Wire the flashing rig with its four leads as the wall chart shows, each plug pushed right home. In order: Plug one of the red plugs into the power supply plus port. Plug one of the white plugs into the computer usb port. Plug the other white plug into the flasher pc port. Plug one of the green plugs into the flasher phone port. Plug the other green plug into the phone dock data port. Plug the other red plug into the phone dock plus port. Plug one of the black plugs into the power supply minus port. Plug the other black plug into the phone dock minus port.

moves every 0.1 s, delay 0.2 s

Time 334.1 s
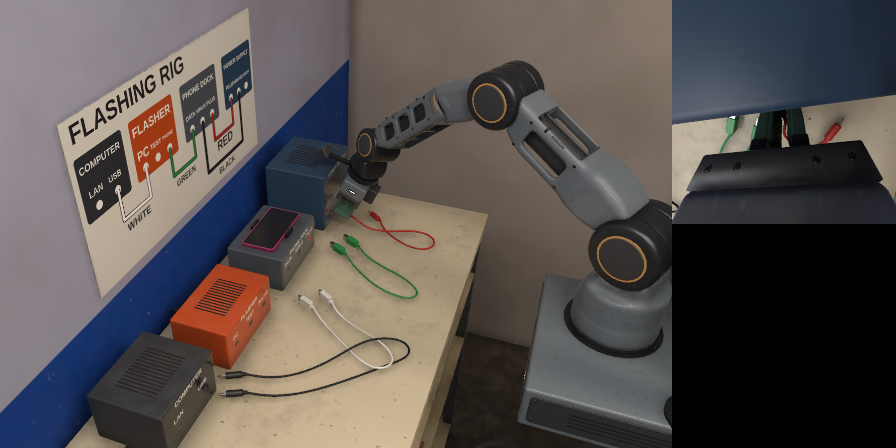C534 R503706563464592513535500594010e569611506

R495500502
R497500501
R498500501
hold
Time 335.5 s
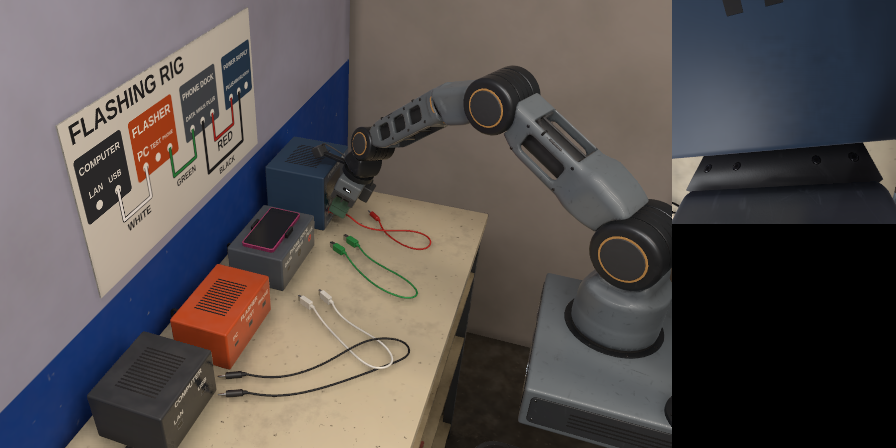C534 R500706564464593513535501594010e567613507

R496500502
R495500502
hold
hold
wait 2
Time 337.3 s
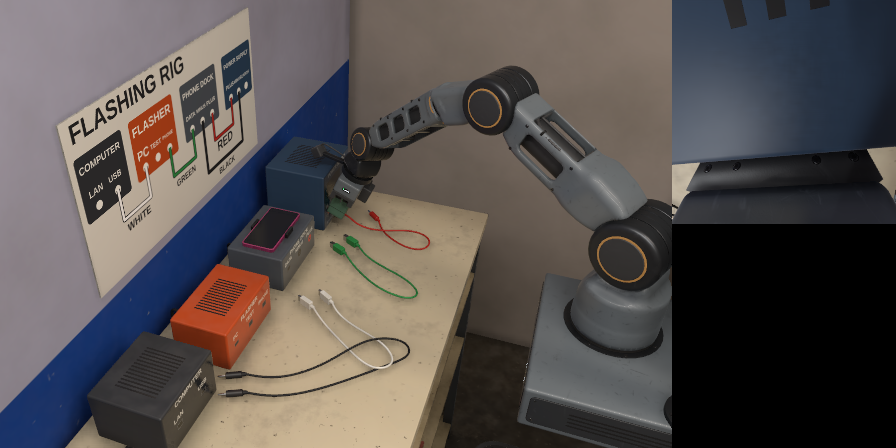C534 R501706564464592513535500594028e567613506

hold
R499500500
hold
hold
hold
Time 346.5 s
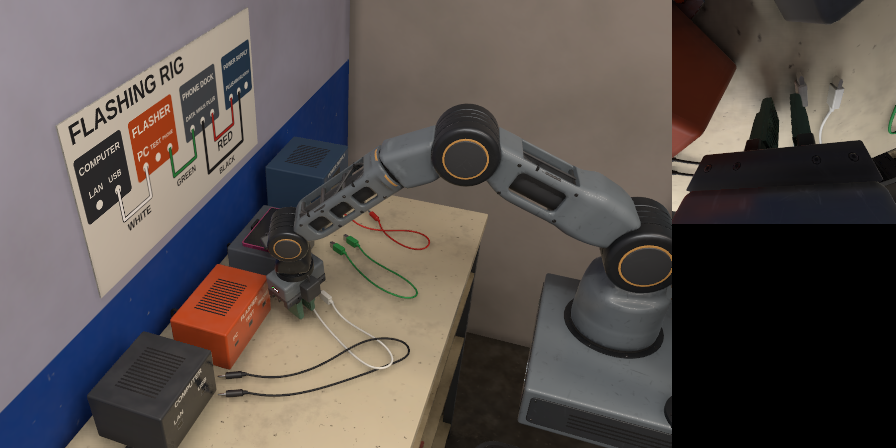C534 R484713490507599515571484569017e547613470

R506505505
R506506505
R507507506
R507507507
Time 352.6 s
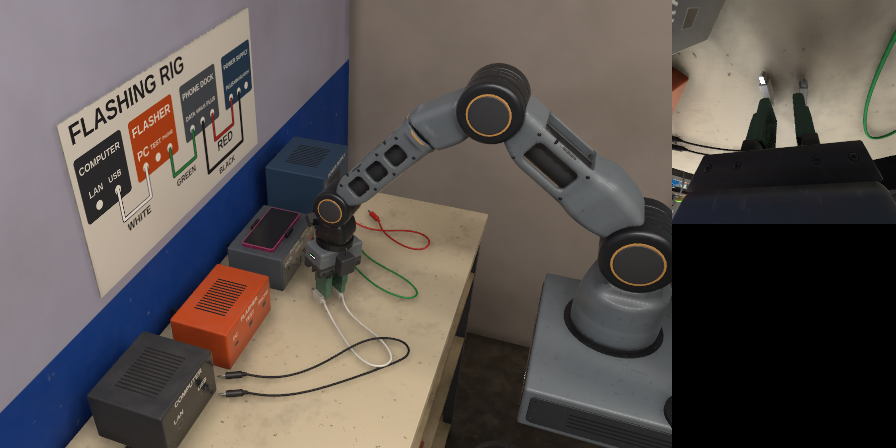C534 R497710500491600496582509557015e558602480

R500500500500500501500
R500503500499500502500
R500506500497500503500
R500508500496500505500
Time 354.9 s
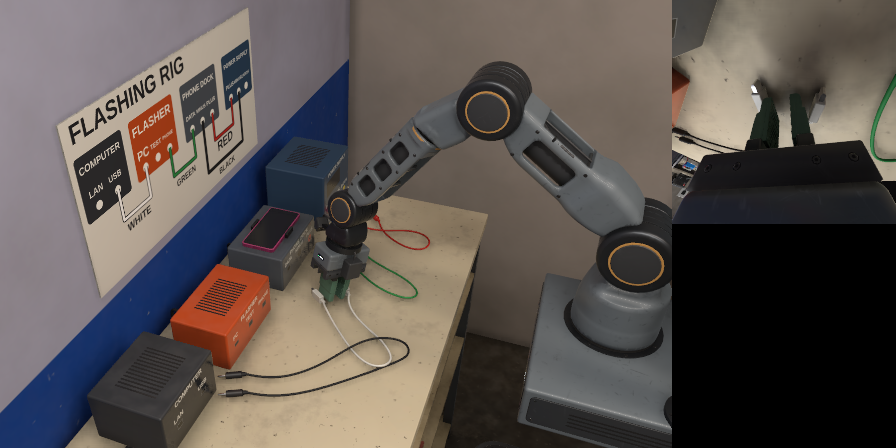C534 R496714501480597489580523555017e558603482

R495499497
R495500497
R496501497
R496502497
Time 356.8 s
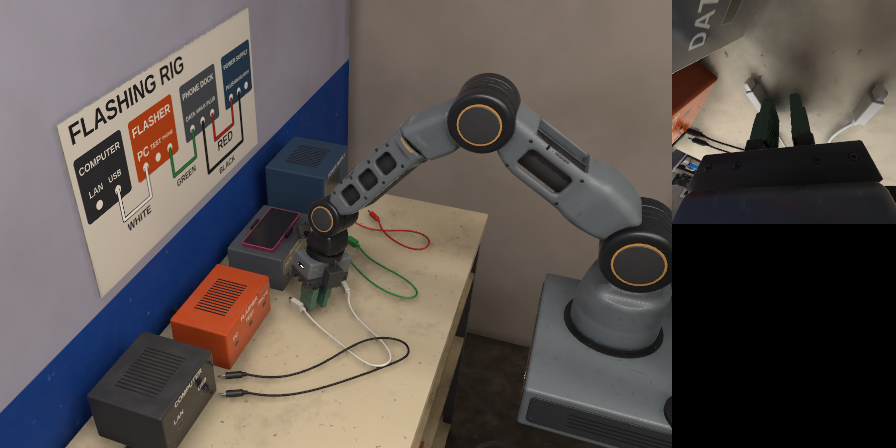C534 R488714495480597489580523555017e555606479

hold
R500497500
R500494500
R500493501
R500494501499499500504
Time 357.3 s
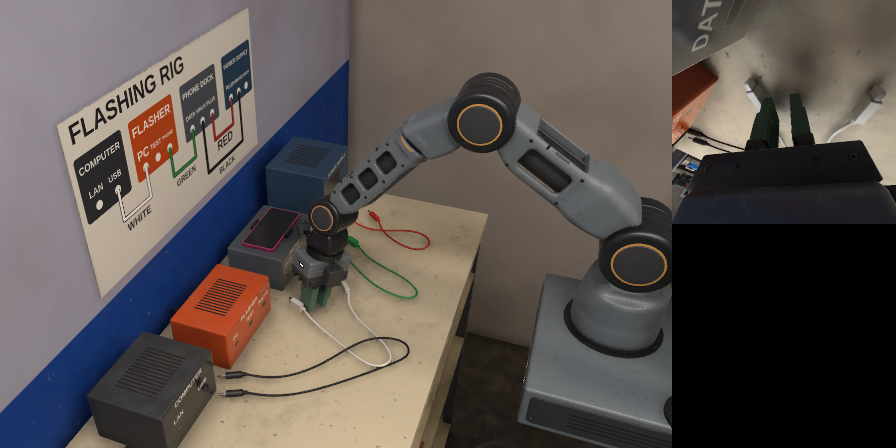C534 R488713495480597489580523555017e555605479

R497497499496496504500
R494500498493492507500
R493502497491491509500
R493502498490491510497
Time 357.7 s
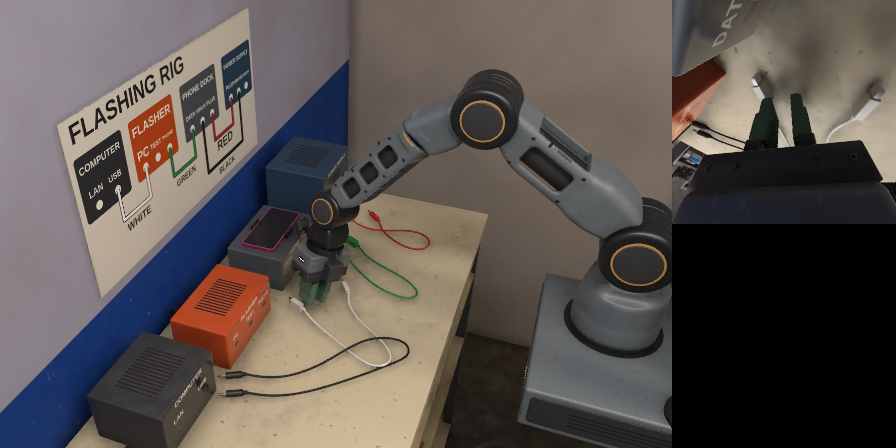C534 R487712495475595480574532560021e556605481

R494501498491491509500
R495500499493493507500
R496499499495495505500
R498500499497497503500
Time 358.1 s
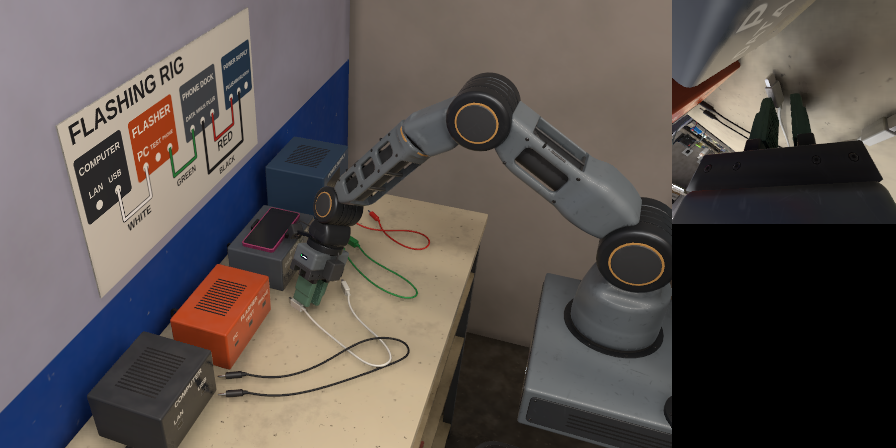C534 R485712494468589468563546562018e555608485

hold
hold
hold
hold
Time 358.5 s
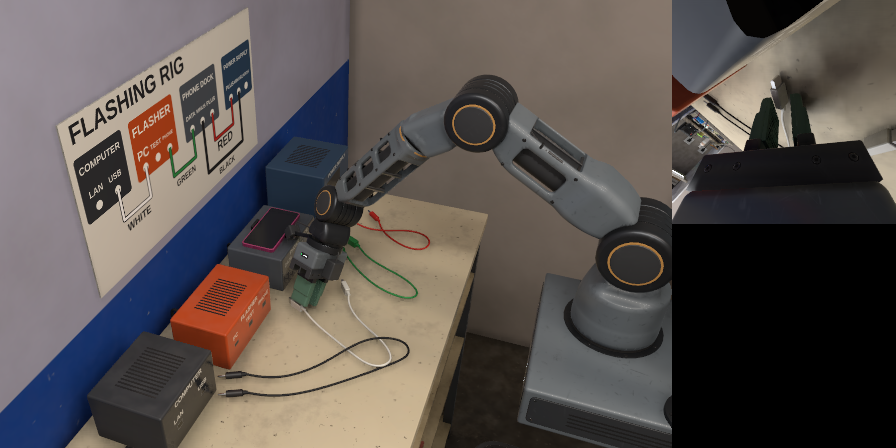C534 R484712494466587464560549563018e555609485

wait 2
R500501500
R500502499
R500504499
R500504500
hold
R499502500
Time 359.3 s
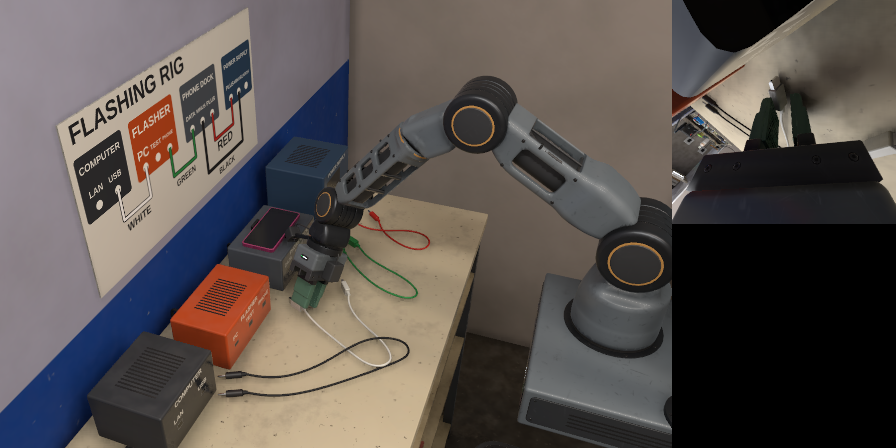C534 R484713493466587464560549563018e555609486

hold
hold
R499502499
R498503498
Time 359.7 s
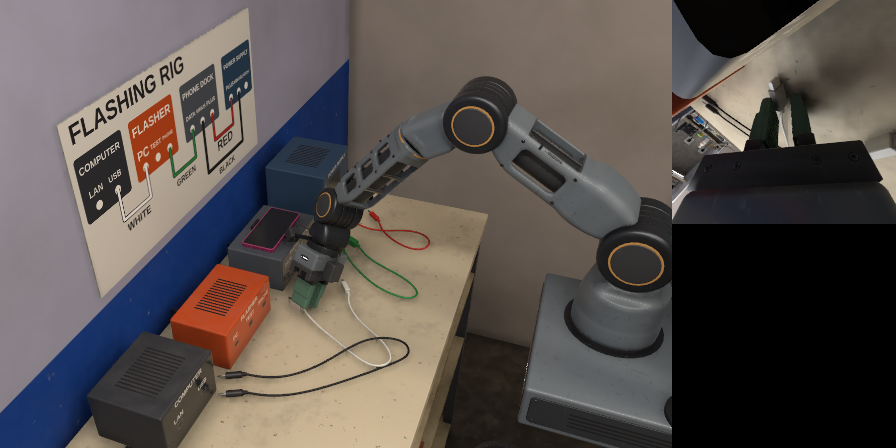C534 R484713493466587464560549563018e555610486

R497503497
R497503497500500500500
R497503497
R497503496
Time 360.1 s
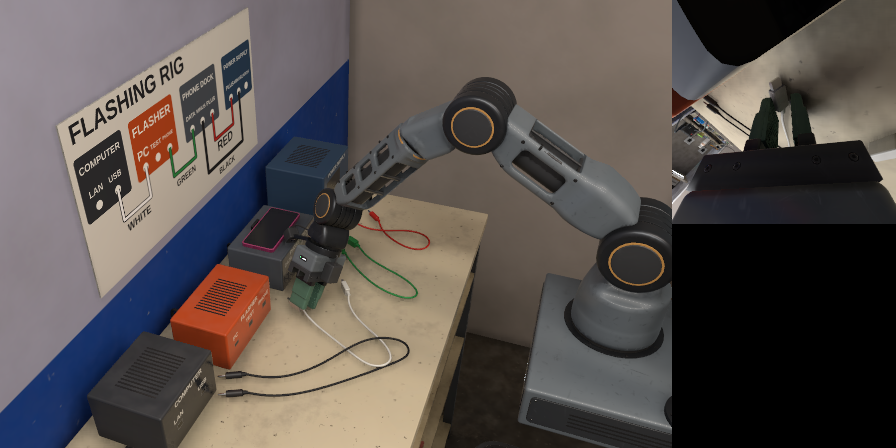C534 R483713492466587464560550563018e554610485

R497503496
R498502497
R499502498
hold
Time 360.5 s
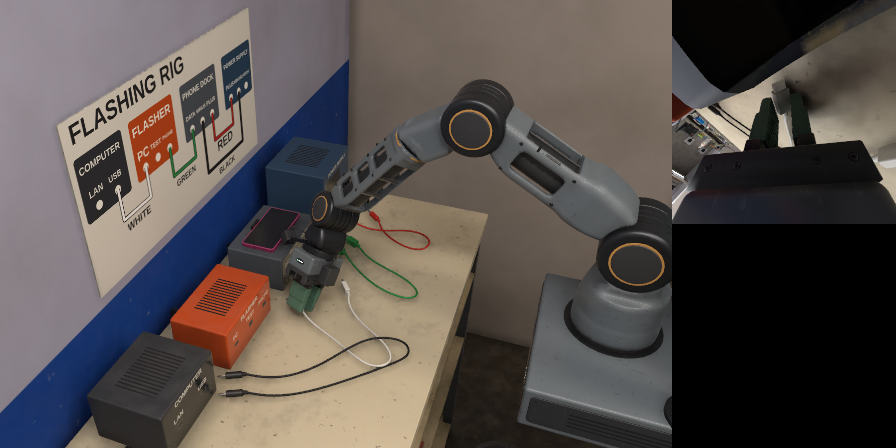C534 R482714491466587464560550563018e554610484

hold
R500502499500500500497
R500502499500500500496
R500502499500500500508
hold
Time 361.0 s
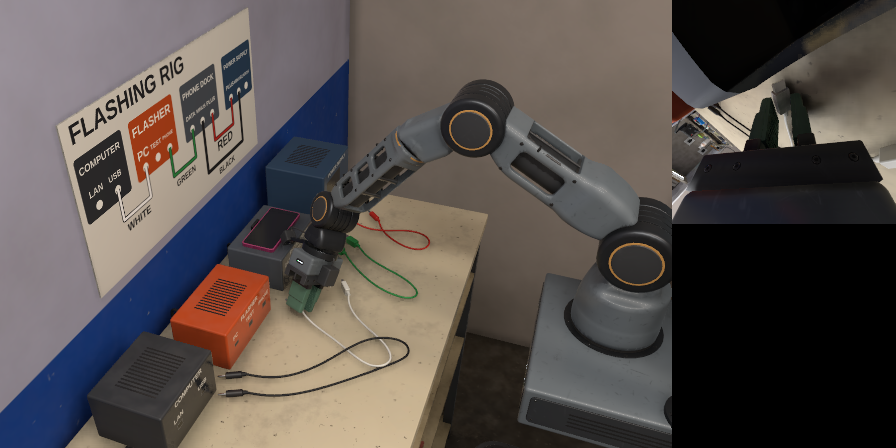C534 R482714491465587464560550563018e554610484

R500503500500500499497
hold
hold
R500503499500500500508
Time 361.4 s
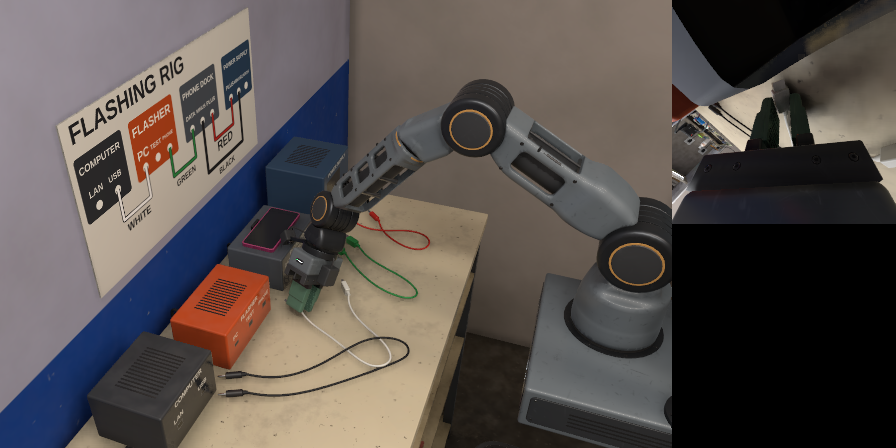C534 R482713491466587464560550563016e554610484

hold
R500503499500500499497
hold
hold
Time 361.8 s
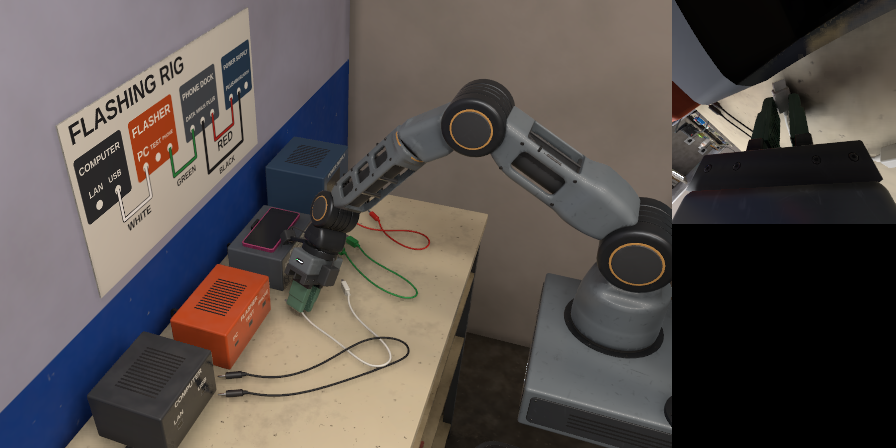C534 R482713491465587464560550563014e554610484

R500503500500500500508
hold
hold
R500503500500500499508
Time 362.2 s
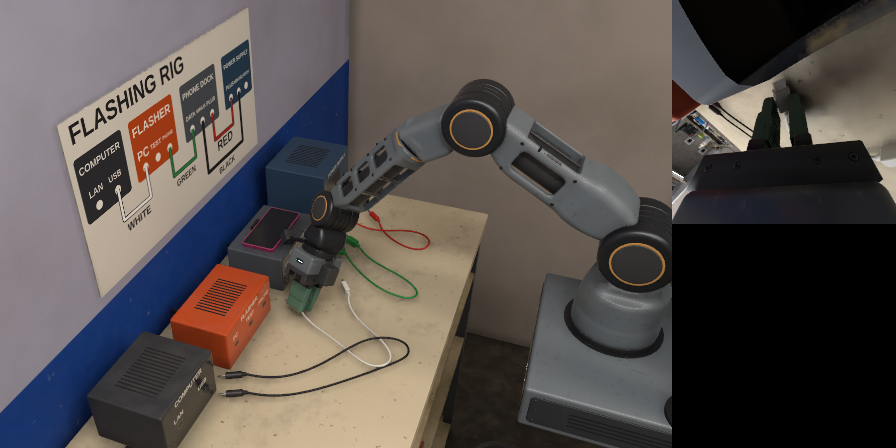C534 R482713491465587464560550563014e554610484

hold
hold
hold
hold
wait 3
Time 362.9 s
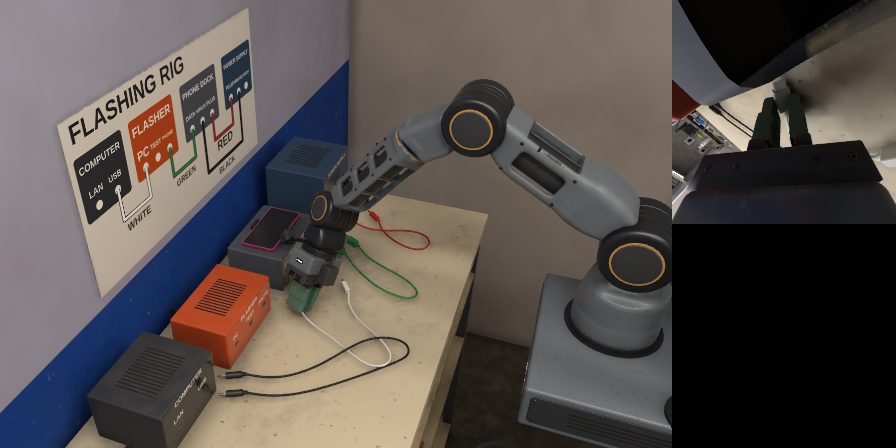C534 R481713491466587464560550563014e554610484

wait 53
R500504499500500500515
R500504499500500500504
hold
R501503499500500499500
hold
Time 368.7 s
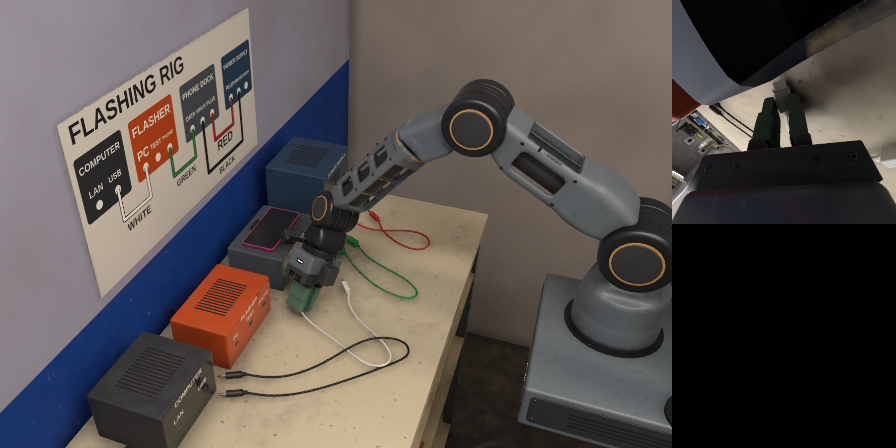C534 R482714491465587464560550563020e554610484

hold
R500501501
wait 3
R499500501
R499498501
R500496502498500502500
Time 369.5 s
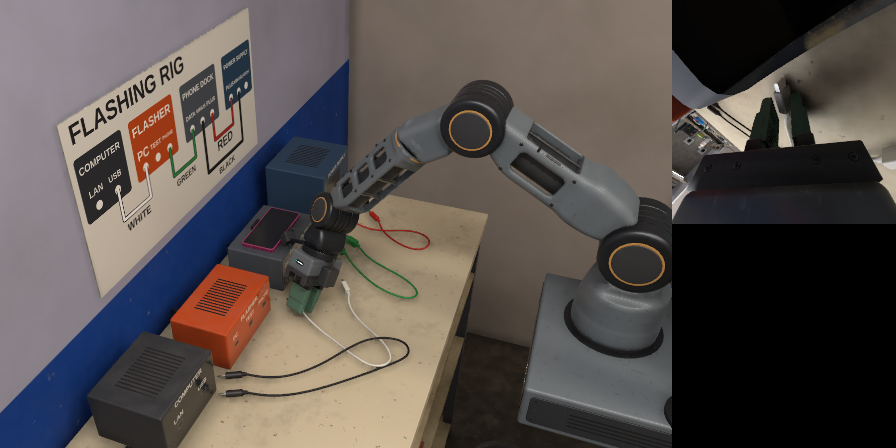C534 R482714491466587464560549563018e553611484

R502494502496500504500
R503496502495500505500
R503499502495500504500
R502500503497500503500
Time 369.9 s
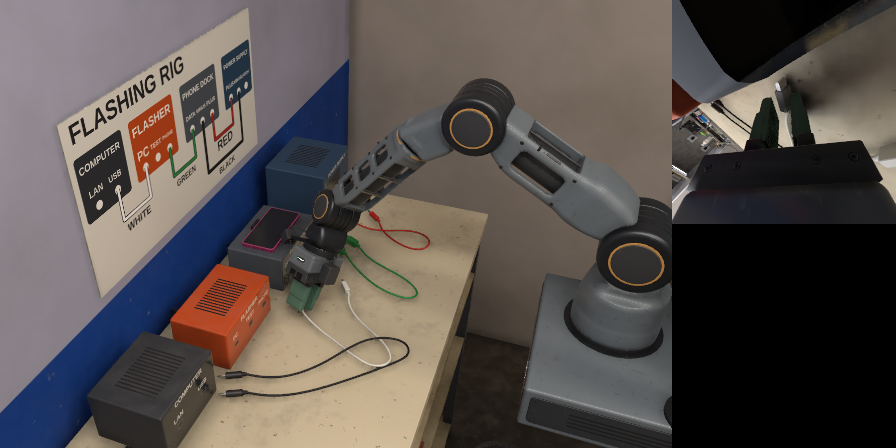C534 R482712491462584460558555560018e555610486

R501501502498500502500
hold
hold
hold
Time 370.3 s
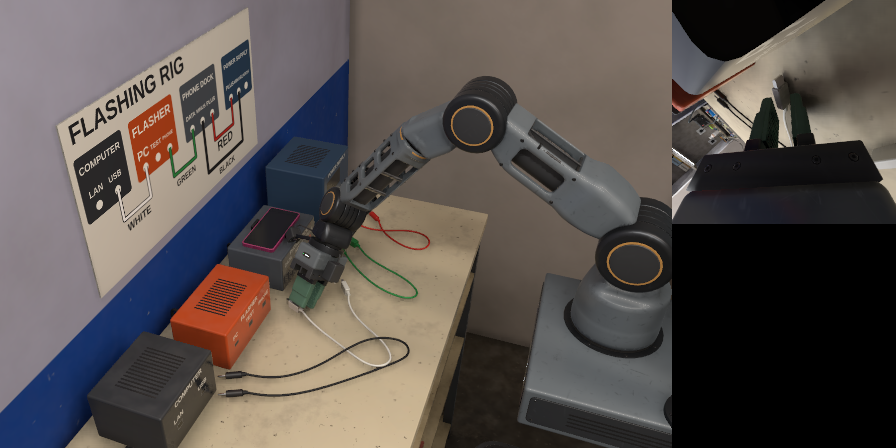C534 R483712492459581458556559558018e555610487

R501502501501500499500
R501504501502500498500
R501504500
R500503499502500499500
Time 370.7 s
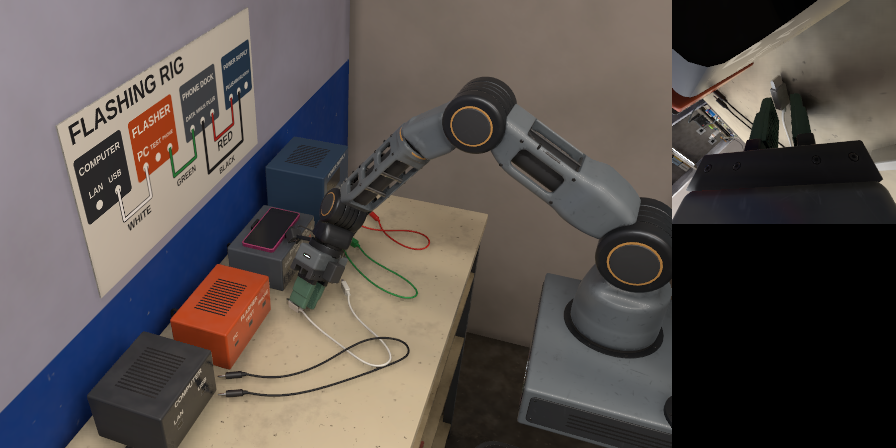C534 R483713493460582459557557559018e555611487

R499503499502500498500
R498503498503500497500
R497503497504500496500
R497503496504500496500
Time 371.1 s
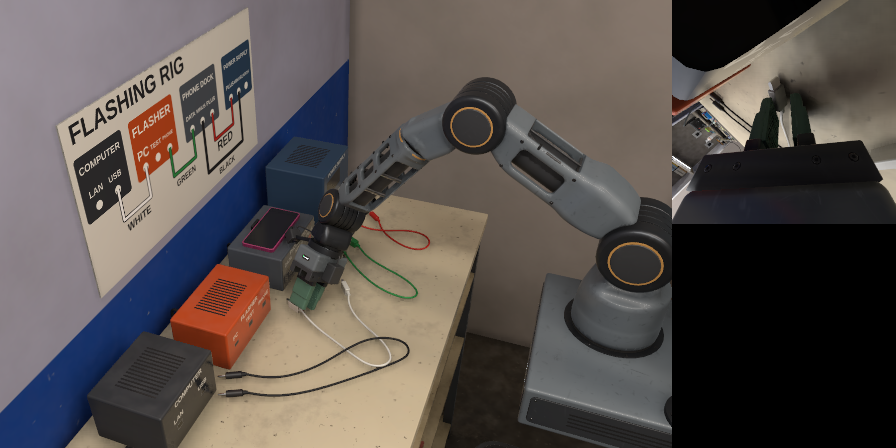C534 R483713492462584461558554561018e554610486

R498504497503500497500
hold
R500503500
hold
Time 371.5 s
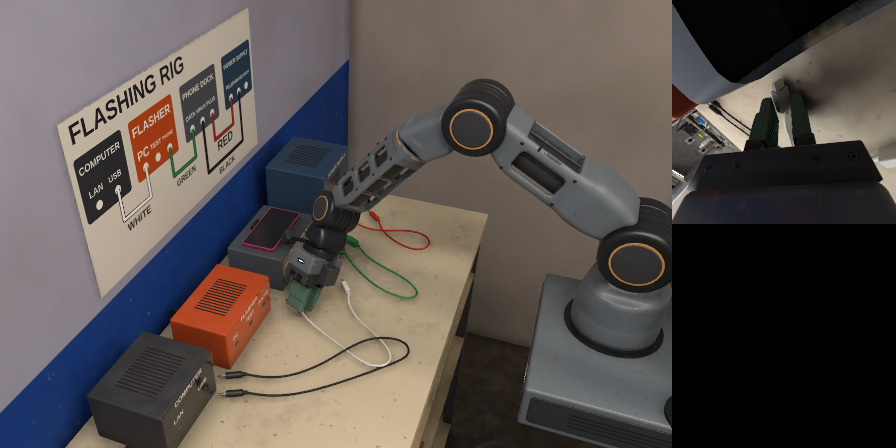C534 R482713491465587465560550563018e554610484

hold
R501503501
hold
hold
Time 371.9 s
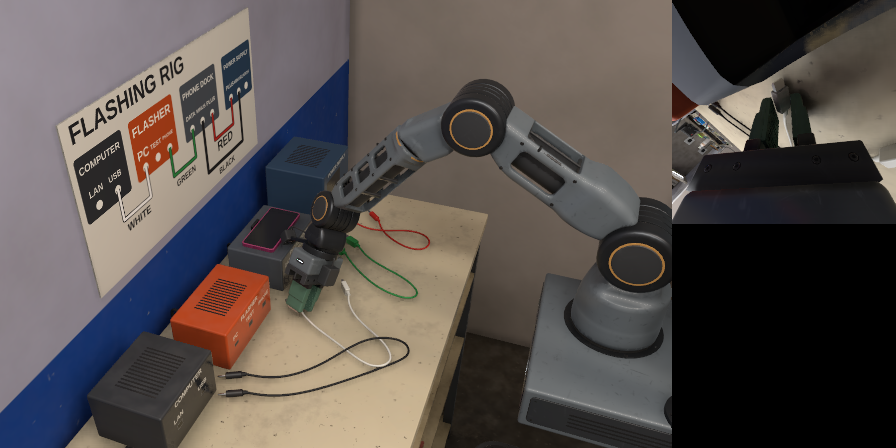C534 R482713491465587464560550563018e554610484

hold
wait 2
R500503500
R500502500
R500500500502501497500
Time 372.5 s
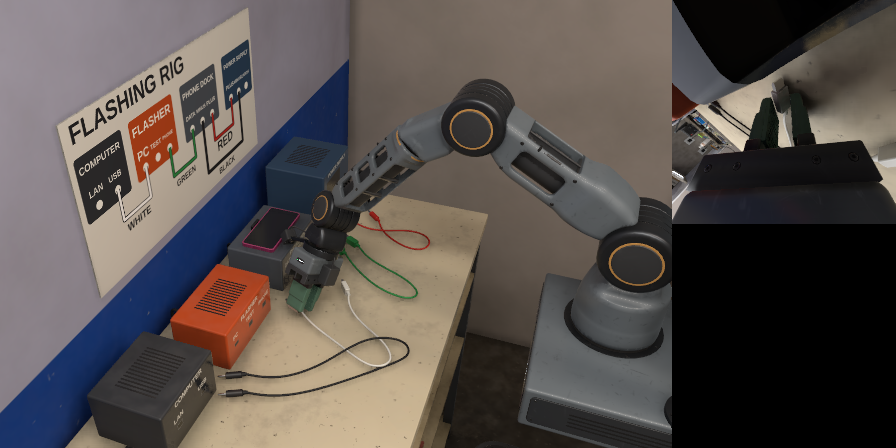C534 R482713491465587464560550563018e554610484

R500498500505501494500
R500499500508500492500
R500500500510500491500
R500501500511500490500
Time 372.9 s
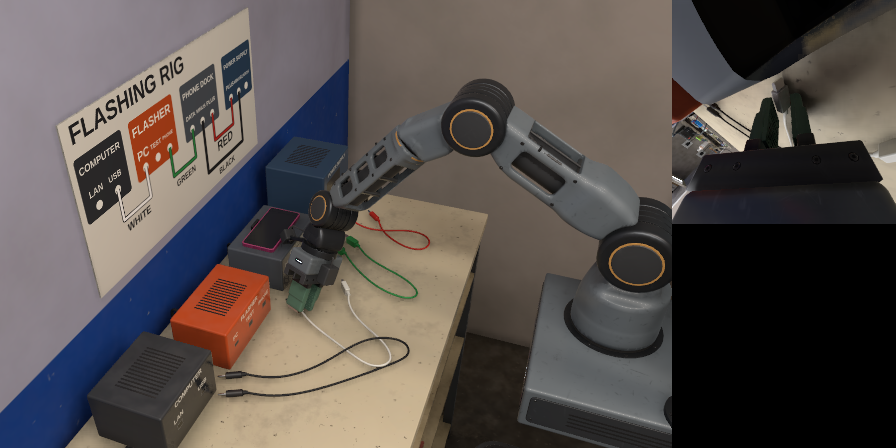C534 R482713491471591470563541565018e553610482

R500501501511500489500
R501501501511500489500
R501501501510500491500
R502501501506500495500
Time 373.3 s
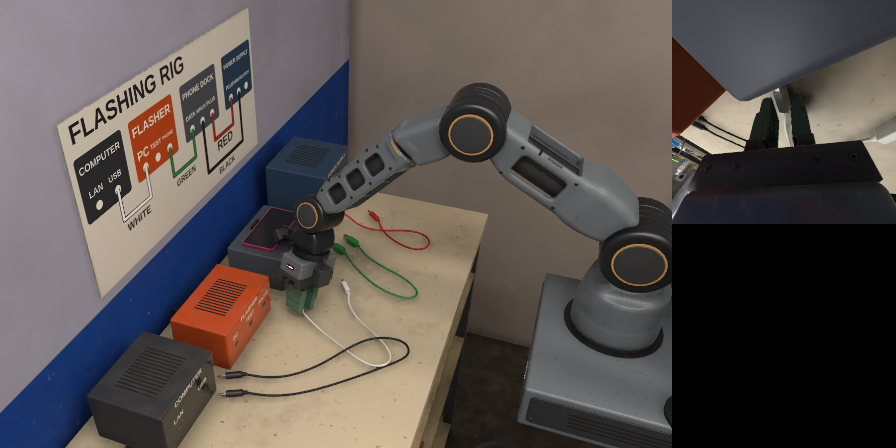C534 R482713492486598485568521570018e551611478

R502500502
R502499502
R502498502
R502498502
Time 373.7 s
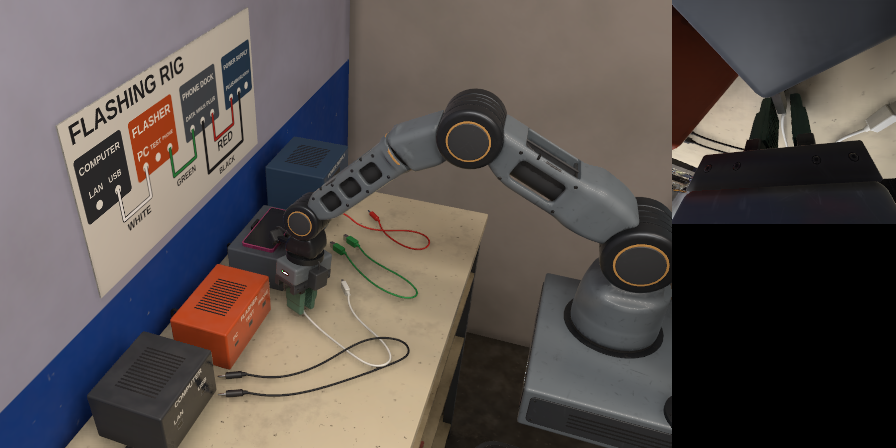C534 R483713492490599490569514571018e551611477

R503498503
R503499503
R503500504
R503501504
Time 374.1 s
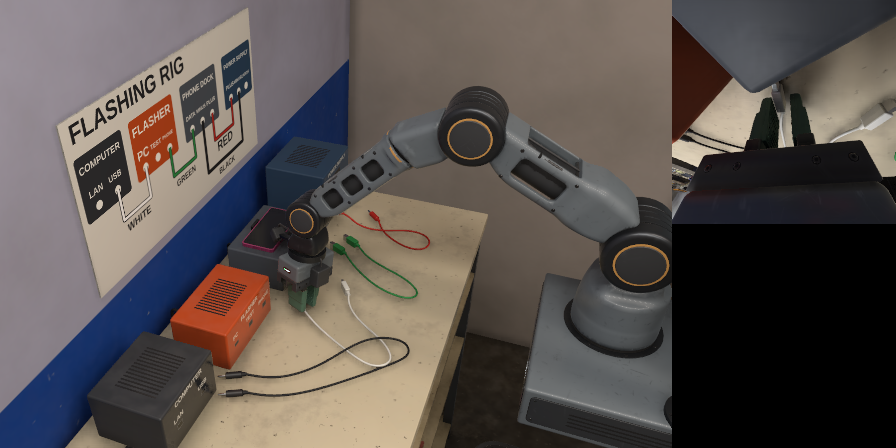C534 R484713493490599490569514571018e551610478

R503501504
R503501503
R503502503
R503503503
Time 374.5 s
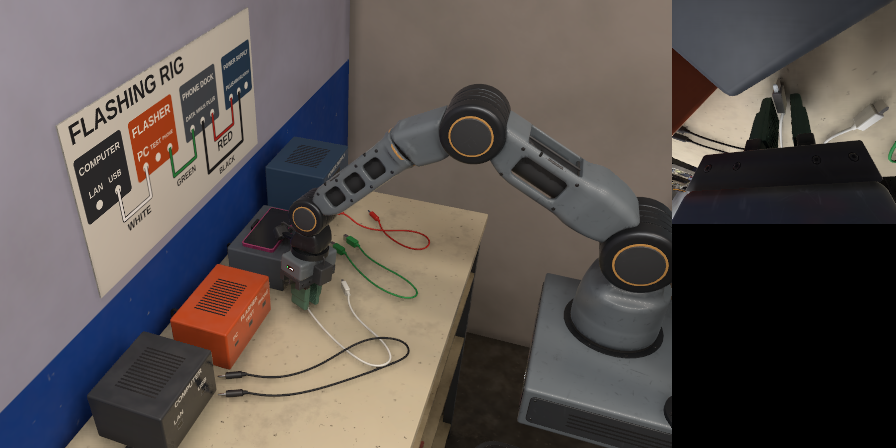C534 R485713495490599490569514571018e552610478

R503503502
hold
hold
hold
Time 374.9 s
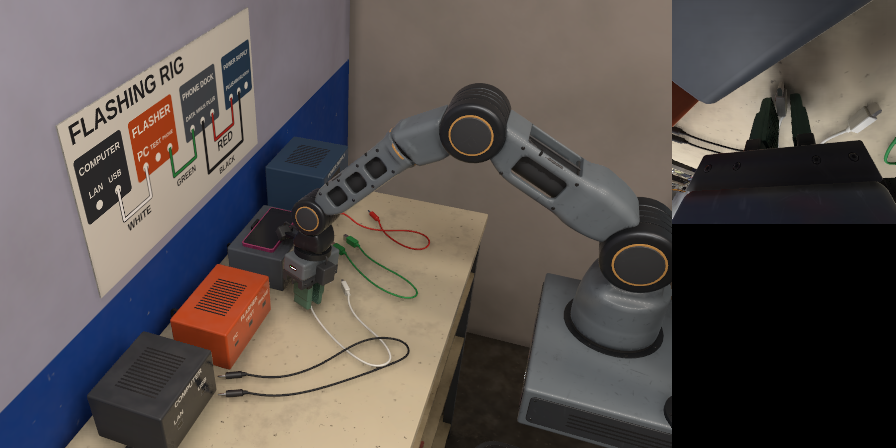C534 R486714496490599490569514571018e552610479

R499500500501501499500
R499499500503503497500
R500498499505504495500
R501498498506504493500
